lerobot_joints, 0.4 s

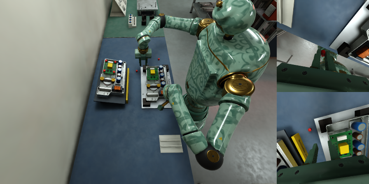R joints 91 36 -81 103 -133 118 118, 476 -145 125, -2 1 -100, -100 1 2, 31. L joints 79 59 -76 137 138 -116 -49, 287 207 104, -29 -8 -95, 26 -96 0, 14. Torso joints 307. Base. Camera 504 557 819, 1 -55 -84, -100 0 -1
{"right_j1.pos": 91.4, "right_j2.pos": 35.6, "right_j3.pos": -81.4, "right_j4.pos": 103.4, "right_j5.pos": -132.5, "right_j6.pos": 117.6, "right_j7.pos": 118.0, "right_grip.pos": 28, "left_j1.pos": 78.9, "left_j2.pos": 59.3, "left_j3.pos": -76.0, "left_j4.pos": 136.6, "left_j5.pos": 137.6, "left_j6.pos": -116.1, "left_j7.pos": -48.8, "left_grip.pos": 13, "t1.pos": 306.8, "forward.pos": 0.0, "left.pos": 0.0, "turn_left.pos": 0.0}

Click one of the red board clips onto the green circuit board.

{"right_j1.pos": 86.8, "right_j2.pos": 36.0, "right_j3.pos": -83.3, "right_j4.pos": 91.7, "right_j5.pos": -134.1, "right_j6.pos": 109.6, "right_j7.pos": 110.1, "right_grip.pos": 28, "left_j1.pos": 84.0, "left_j2.pos": 40.3, "left_j3.pos": -78.0, "left_j4.pos": 126.7, "left_j5.pos": 139.8, "left_j6.pos": -116.9, "left_j7.pos": -38.8, "left_grip.pos": 5, "t1.pos": 306.8, "forward.pos": 0.2, "left.pos": 0.0, "turn_left.pos": 0.0}
